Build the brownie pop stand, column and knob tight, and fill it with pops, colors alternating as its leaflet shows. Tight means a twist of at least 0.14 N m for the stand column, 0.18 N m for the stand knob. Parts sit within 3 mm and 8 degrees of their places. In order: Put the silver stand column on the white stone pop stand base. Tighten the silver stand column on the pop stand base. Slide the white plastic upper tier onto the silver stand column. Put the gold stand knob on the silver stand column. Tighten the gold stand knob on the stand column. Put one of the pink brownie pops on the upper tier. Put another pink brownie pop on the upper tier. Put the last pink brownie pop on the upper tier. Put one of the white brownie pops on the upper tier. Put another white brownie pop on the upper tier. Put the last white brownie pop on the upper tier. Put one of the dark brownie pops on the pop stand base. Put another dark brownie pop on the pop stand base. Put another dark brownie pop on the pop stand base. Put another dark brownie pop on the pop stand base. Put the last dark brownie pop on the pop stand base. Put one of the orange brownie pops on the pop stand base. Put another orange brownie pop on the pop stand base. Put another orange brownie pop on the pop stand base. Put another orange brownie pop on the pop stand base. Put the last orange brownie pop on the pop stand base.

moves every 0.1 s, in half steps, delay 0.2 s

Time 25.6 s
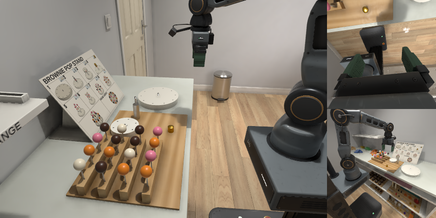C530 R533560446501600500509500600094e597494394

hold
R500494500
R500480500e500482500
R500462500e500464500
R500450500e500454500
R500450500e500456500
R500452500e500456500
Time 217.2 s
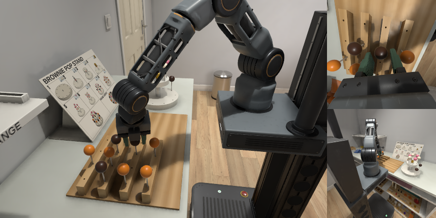C530 R475608386495595531598499518042e533504402

R500500500
R501498499500500500496
hold
R500496500
R500484500
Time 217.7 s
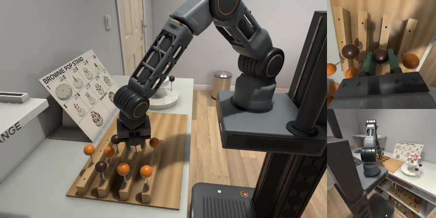C530 R475610386495595530598500518032e533505402

R500468500
R501452501
R500440506500502500500
R499436531500512500500
R496442562500524500500
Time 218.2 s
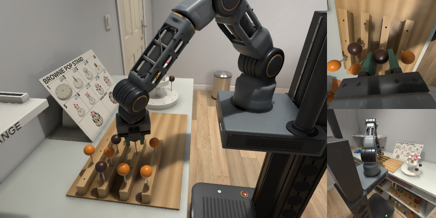C530 R475603386494595530598500518032e536500404

R493466599501538499500
R491490623501550499500
R492506633501554499500
R492506633500554500500
R492504633500554500500
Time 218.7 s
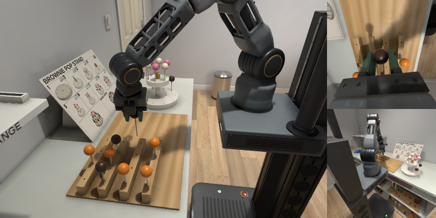C530 R474593408504595530599500487032e536495417

R490506634501554501500
R490506634503554500500
R490506634501554499500
R490506634500554500500
R489506633501552501500
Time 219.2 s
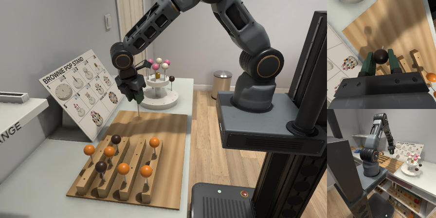C530 R472595443518595525581500442032e531498433

R490504631501552501500
R490504631500554500500
R489506633500554500500
R489506630501552499500
R489508621501550499500
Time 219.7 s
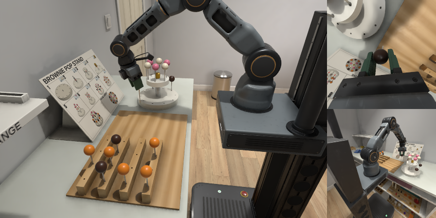C530 R470596477528595513544499410032e525507451

R491512606501544501500
R494522569501528501500
R498526530
R497522506500502500500
R499514501
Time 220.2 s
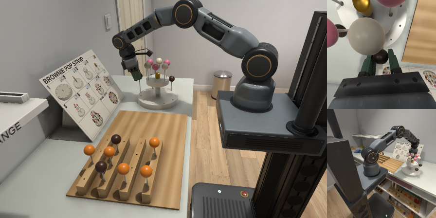C530 R468600503531595503510500400032e522521464

hold
hold
hold
hold
hold
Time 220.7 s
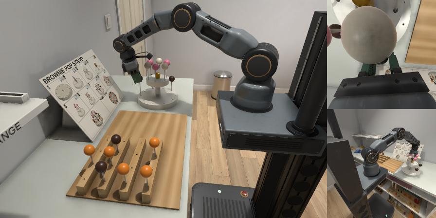C530 R467602503531595502509500400032e521522465

R500500503
R498502507
R498504510503500500500
R498504510
R500502508
R500504508
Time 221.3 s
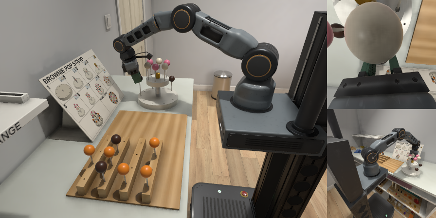C530 R467603504531595503509501400032e521524465

R500504506503500500500
R500504503
R499504501
R499506501
R499508501
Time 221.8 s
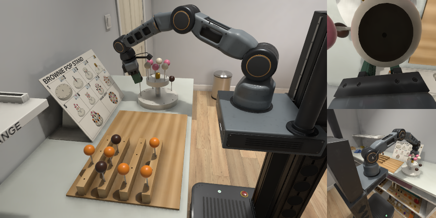C530 R467604506531595505509502400032e521525466

R500510500
R500510500
R500512500
R500512500
R499510499501500499500
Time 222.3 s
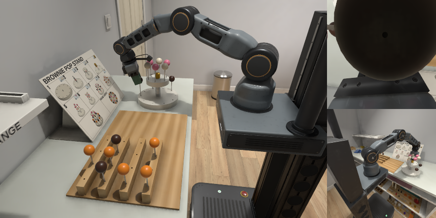C530 R467606506531595505509502400032e520526466

R499510499
R499512499501500499500
R499512499501500499500
R499510499
R499510499
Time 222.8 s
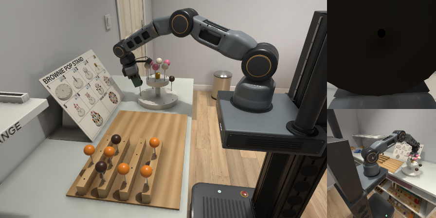C530 R467609506532595506509503400032e519528466

hold
hold
R500500500500500500514
R500500500500500500509
hold
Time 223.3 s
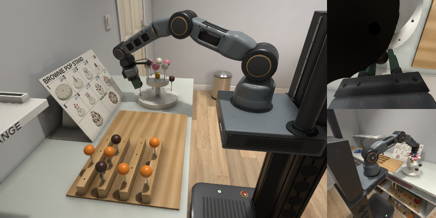C530 R466611506532595506509503400032e519529466

hold
hold
hold
hold
R501494499499500499500
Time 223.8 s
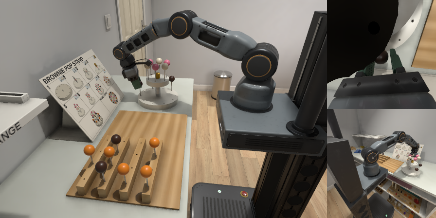C530 R466611506532595506509503400041e519529466

R500484497494500500500
R499470499494500500500
R500460500
R499454487499496499500
R498452466500492500500
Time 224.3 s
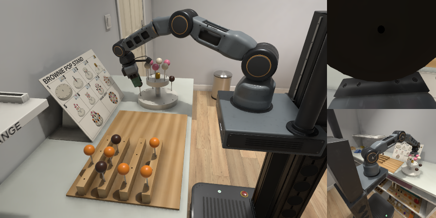C530 R466605505532595504509500400041e520527466

R496460432500486500500
R493476401500478500500
R492490382500472500500
R492494377500470500500
R492494377499470501500
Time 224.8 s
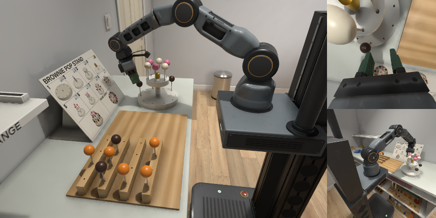C530 R465597486531595509525501403041e522514455

R491494375497472500500
R491494375499472499500
R491494375500472500500
R492494377499472501500
R492494377499472501500
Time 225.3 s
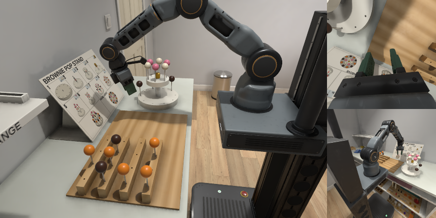C530 R463596454528595516549501413041e523507438

R491494378500470500500
R491494375499470499500
R491494375497472500500
R491494375499472501500
R491494378499472501500
